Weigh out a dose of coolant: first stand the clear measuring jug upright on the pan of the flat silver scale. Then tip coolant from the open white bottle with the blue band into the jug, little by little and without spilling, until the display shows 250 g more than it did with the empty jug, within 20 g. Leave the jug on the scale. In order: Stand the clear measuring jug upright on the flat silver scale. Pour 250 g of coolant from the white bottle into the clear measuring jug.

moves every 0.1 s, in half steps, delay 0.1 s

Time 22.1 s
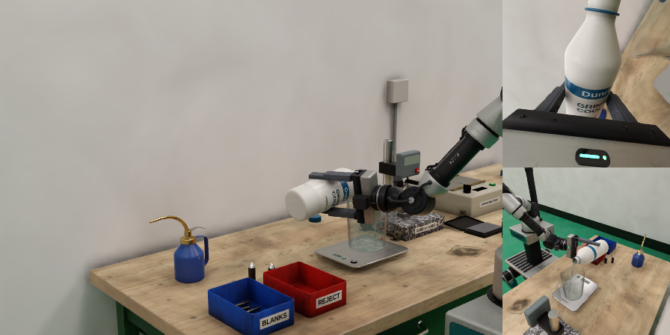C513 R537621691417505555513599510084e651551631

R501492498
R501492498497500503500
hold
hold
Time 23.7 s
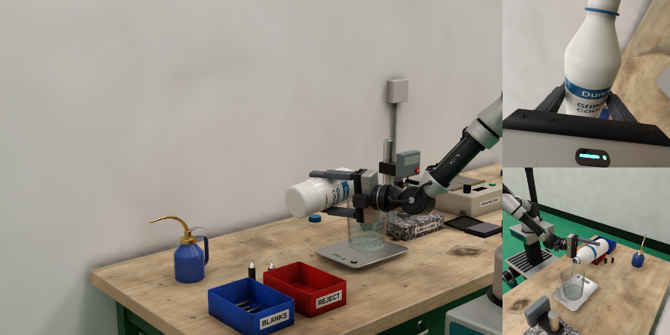C513 R537620691416504555510599508084e652552631

hold
hold
hold
hold
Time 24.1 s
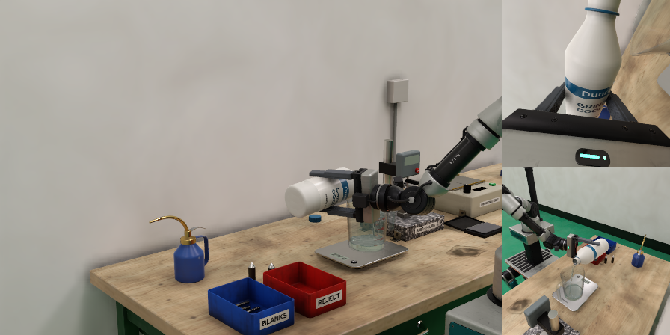C513 R537620691416504555509599507084e652552631

hold
R501494498499500502500
hold
hold
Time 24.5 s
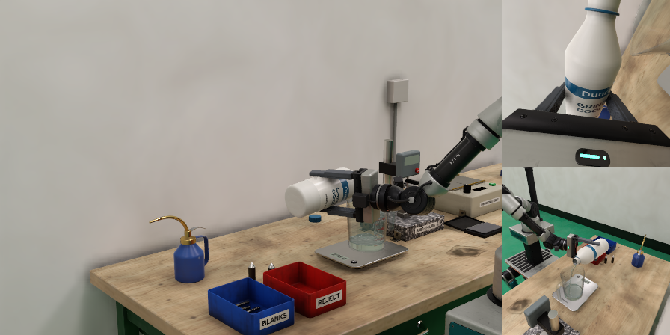C513 R537619691416503555508599507084e652552631

R500496500498500501500
hold
hold
hold
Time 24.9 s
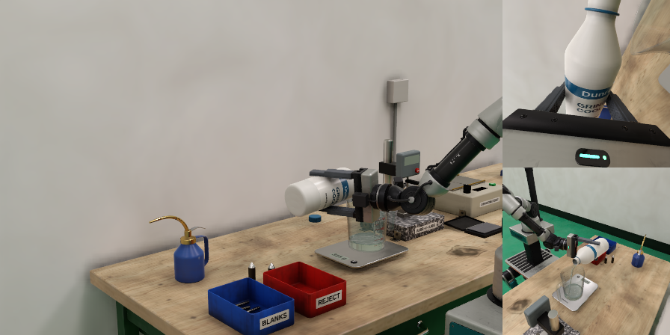C513 R537619691416503555507600505084e652552631

hold
hold
hold
R502494499499500502500
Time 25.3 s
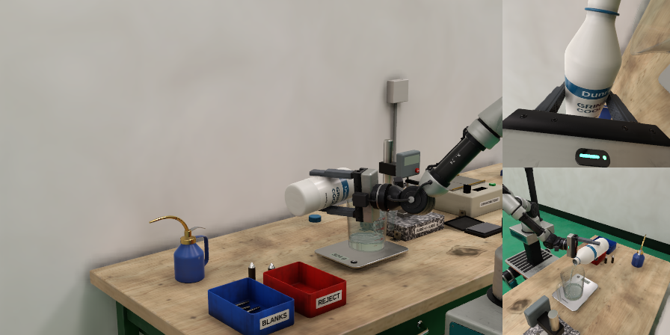C513 R537619691416503555507600505084e652552631

hold
hold
hold
hold
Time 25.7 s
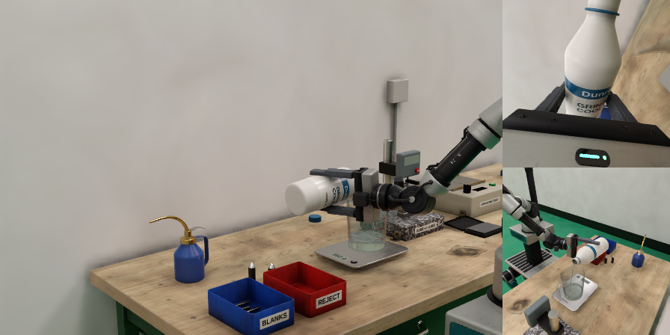C513 R537619691416503555507600505084e653552631

hold
hold
hold
hold
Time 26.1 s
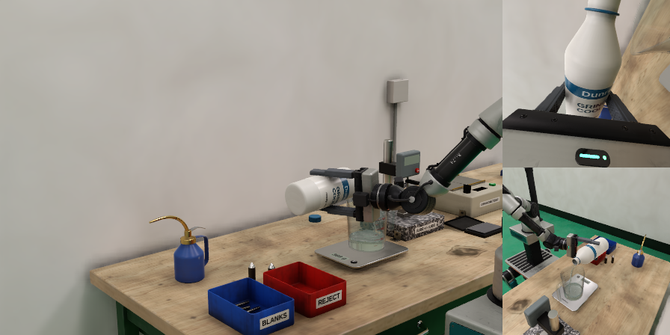C513 R537619691416503555507600505084e653552631

hold
hold
hold
hold
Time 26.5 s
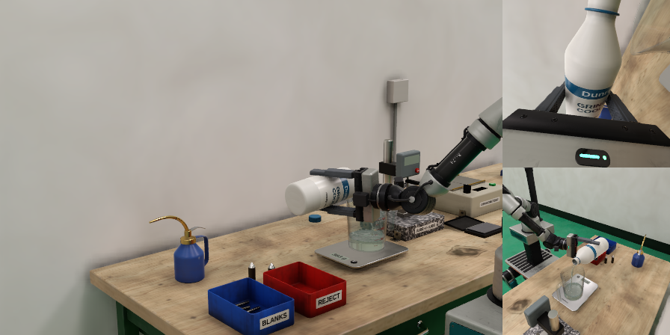C513 R537619691416503555507600505084e653552631

hold
hold
hold
hold
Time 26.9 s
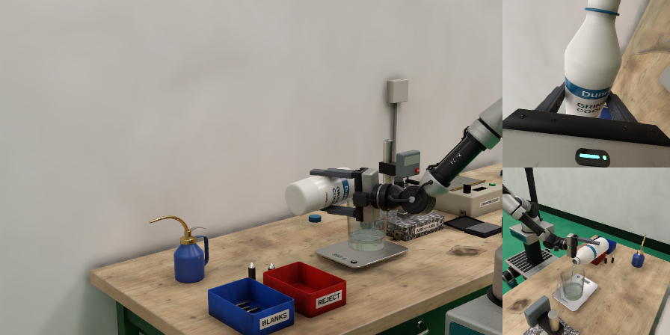C513 R537619691416503555507600505084e653552631

hold
R500502500505500495500e500502500
R502510501509500488500
R504516501516500477500
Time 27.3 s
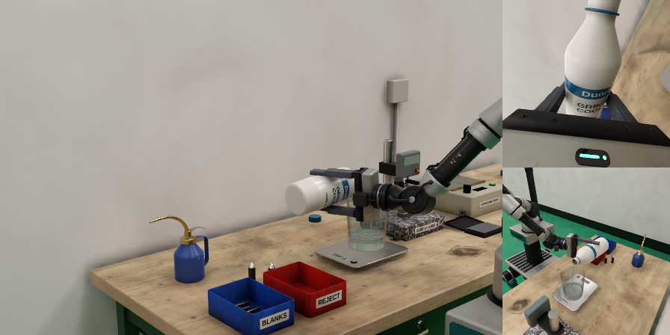C513 R537619691416503555507600505084e653552631

R505520503522500471500
R507522504525498467500
R509524506526500465500e468474489
R514520510526500465500
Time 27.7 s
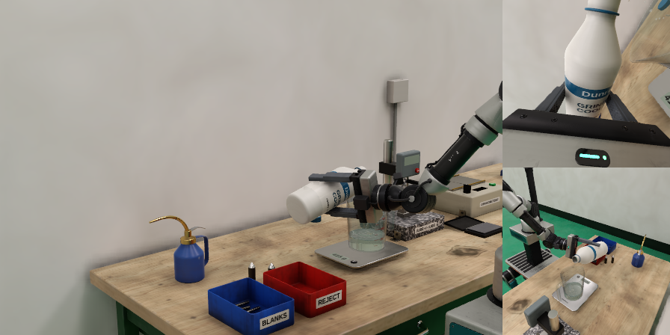C513 R538622691417509555522596517084e649549629

R516514510528500466500
R519510513528500466500
R521504514525500467500
R519502513522500471500
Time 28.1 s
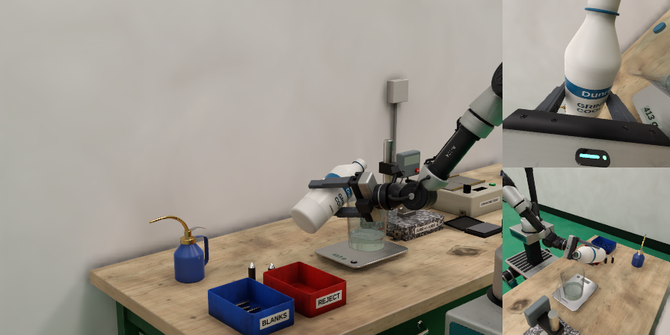C513 R540626693420517557541586532084e644543627

R516500510516500477500
R511500507510500486500
hold
hold
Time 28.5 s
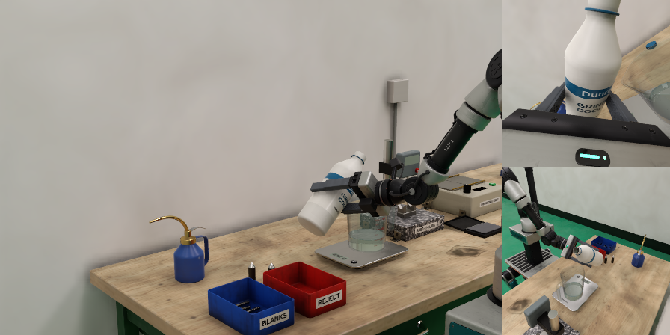C513 R543626695423523559553575541084e640539623

hold
hold
R505494503503500497500e504500499
R509494504508500492500e502494494
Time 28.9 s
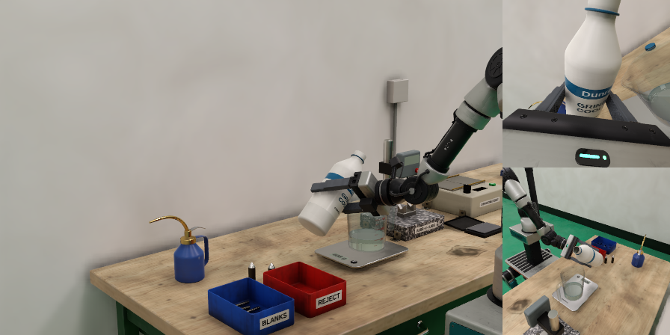C513 R543627695423523559554574541084e639538623

R512492503514496487500
R512494495519490484500
R509498482523482483500
R506502470524476486500
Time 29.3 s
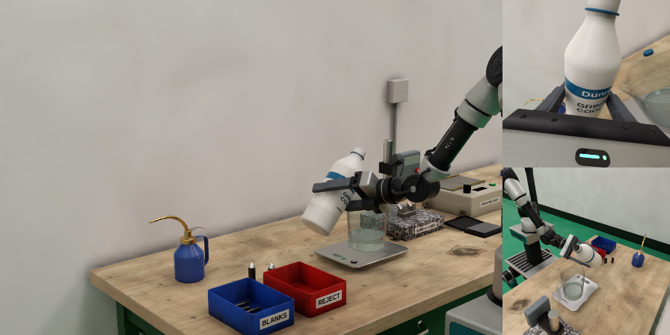C513 R544626696423524559558567547084e639537622

R501508459526470488500
R496512451525466490500
R493514447525462490500e522518512
R494514445525462490500e520518511
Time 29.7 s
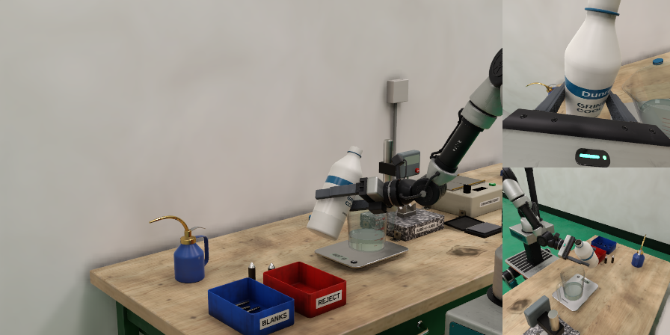C513 R545627690417523550554554565084e641538622

R496516445525462490500e518516511
R496516443525462490500e510512509
R496514443525462490500e506510508
R498516446523464490500e503508505
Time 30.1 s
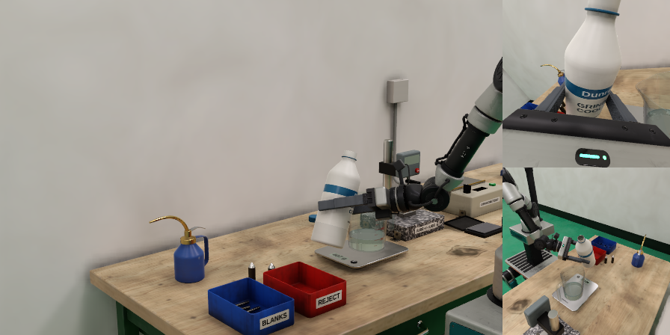C513 R544630681408522534540540583084e644541624

R498516446525464490500e500506506
R498518444525464490500e497506505
R499516442525462490500
R499516442523462490500
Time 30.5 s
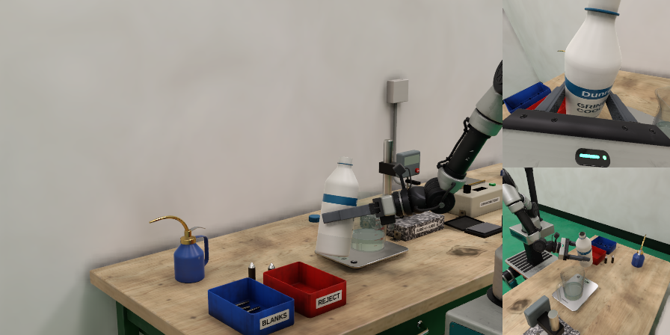C513 R543633672404524517523525594084e644542625

R498516444525462490500
R500518446525464490500
R498524452523468492500
R499530458519472492500
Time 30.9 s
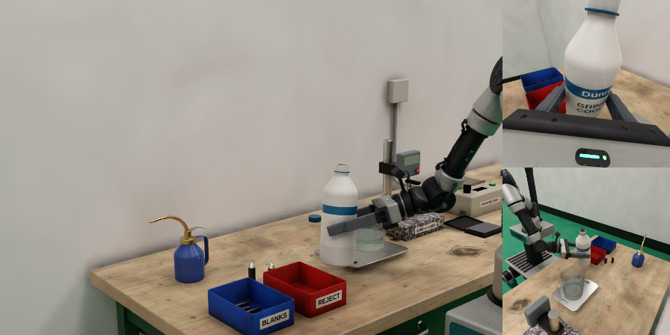C513 R543637662404529500503510600084e642542626

R500540469514478495500
R502544478509486496500
R501542488505492497500
R501538496
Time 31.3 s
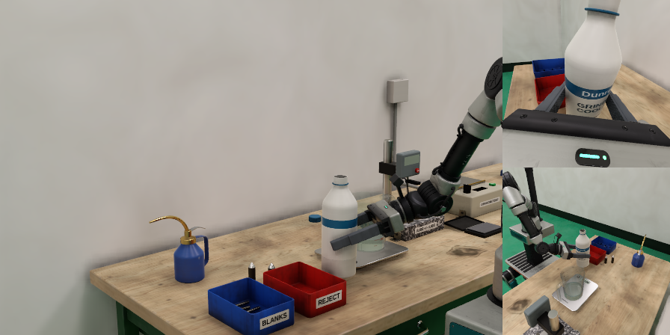C513 R543643656406533489489500599084e640545629

R502528501
R502518501
R502508501
hold
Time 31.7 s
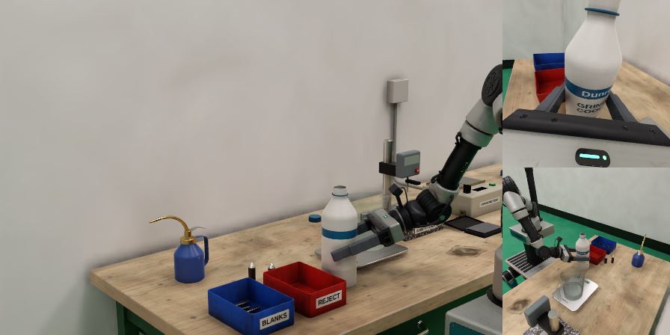C513 R543649656407534488487500599084e640549632

hold
hold
R500500500500500500540
R500500500500500500540
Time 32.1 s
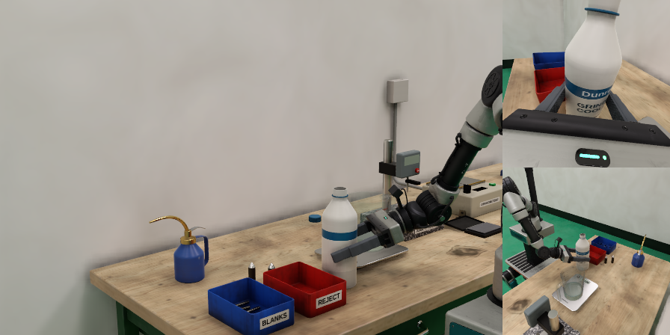C513 R543649656407534488487500599084e640549632

R500500500500500500538
hold
R502500499
R514496502
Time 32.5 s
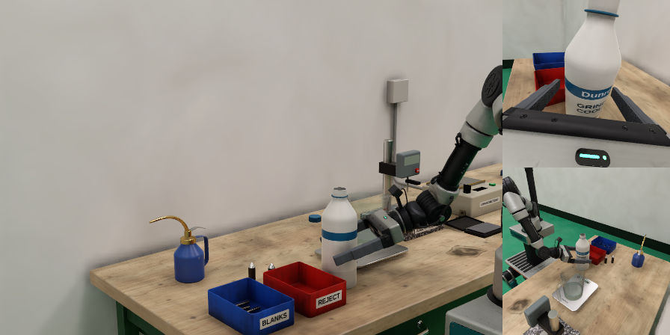C513 R543649656407534488487500599128e640549632

R530490504
R552482507
R569474506
R585466508
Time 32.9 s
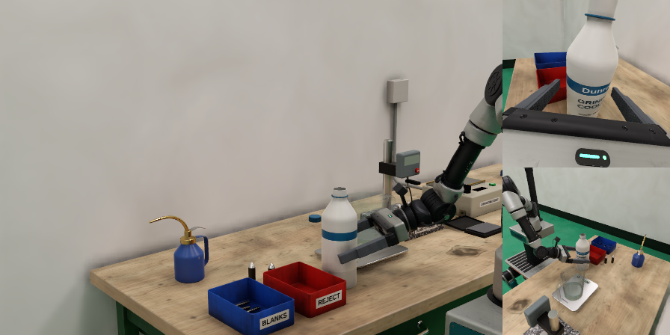C513 R547648656407534488487500599128e642548630

R596458511
R600452512
R596450511
R580456509
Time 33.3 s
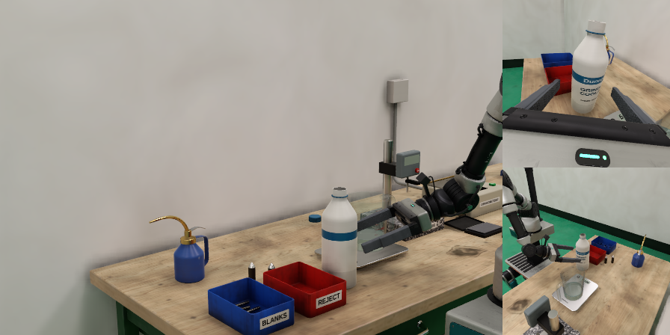C513 R562641658407534489488500599128e648542625

R562466508
R536478505
R518490503
hold
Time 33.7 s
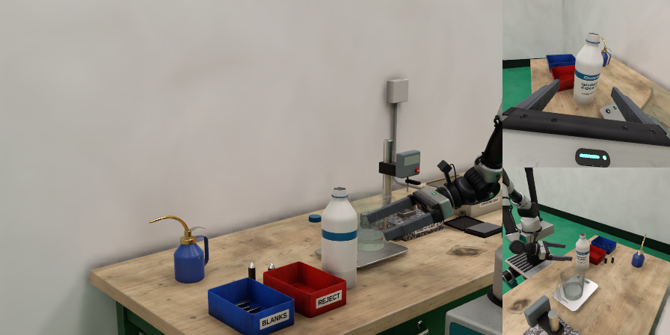C513 R574635659407534488487500599128e651538620

hold
hold
hold
hold
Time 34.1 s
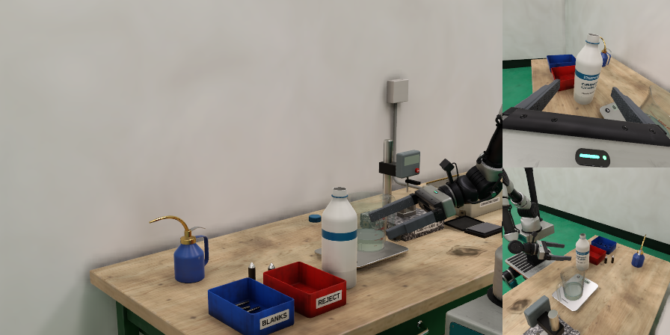C513 R574635659407534488487500599128e651538619

hold
hold
hold
hold
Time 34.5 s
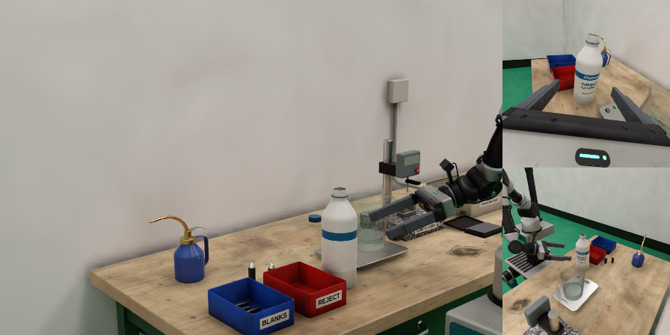C513 R574635659407534488487500599128e652538619

hold
hold
hold
hold
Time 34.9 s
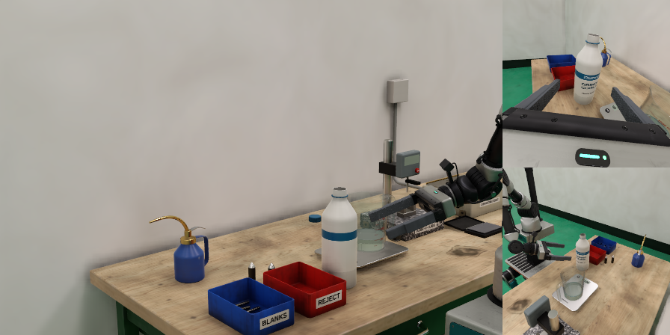C513 R574635659407534488487500599128e652538619

hold
hold
hold
hold
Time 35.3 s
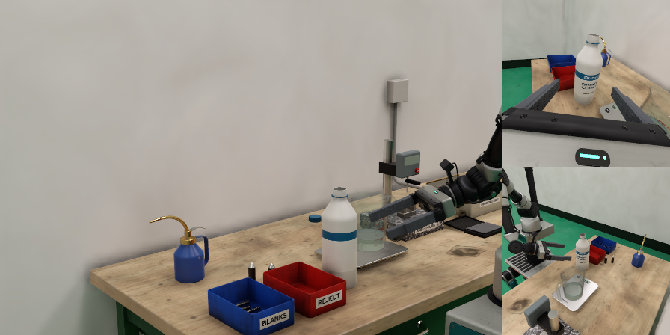C513 R574635659407534488487500599128e652538619

done
